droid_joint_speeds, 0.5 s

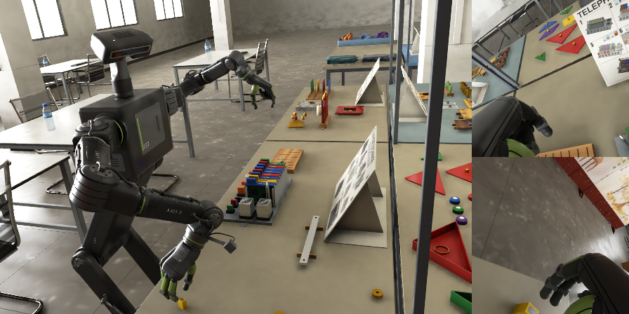R joints 86 57 -118 100 81 -100 154, 345 -391 54, -24 10 -97, -40 -92 0, 27, tips 15 25 124, 24 67 125, 7 68 125, -10 40 66, -21 39 60. L joints 92 96 -67 121 77 -84 44, 380 449 336, 0 -1 -100, -94 -34 0, 35, tips 15 -12 124, 15 -81 126, 6 -43 74, -10 -41 66, -22 -39 59. Torso joints 457. Base. Camera 826 -1139 756, -33 87 -36, 94 31 -10

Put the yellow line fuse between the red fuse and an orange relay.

[-0.11, -0.07, -0.01, -0.11, -0.04, 0.10, -0.01, 0.72, 0.000, 0.000, 0.000, 0.000, 0.000, 0.000, 0.000, 0.000, 0.000, 0.000, 0.000, 0.000, 0.000, 0.000, 0.000, 0.00, 0.00, 0.00, 0.00, 0.00, 0.00, 0.00, 0.64, 0.000, 0.000, 0.000, 0.000, 0.000, 0.000, 0.000, 0.000, 0.000, 0.000, 0.000, 0.000, 0.000, 0.000, 0.000, 0.000, 0.000, 0.000, 0.000]
